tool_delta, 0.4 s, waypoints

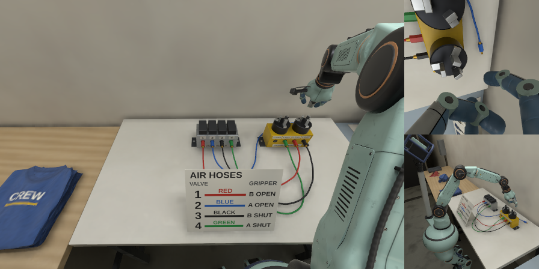R 449 450 574, 21 92 33, 49 -39 78, 38, tips 0 28 102, 23 13 147, -23 13 147. Base. Camera 670, 0 74 67, 100 0 0

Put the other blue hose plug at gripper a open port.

R535548574498489528501t500500500i500500500m500500500 B500500500
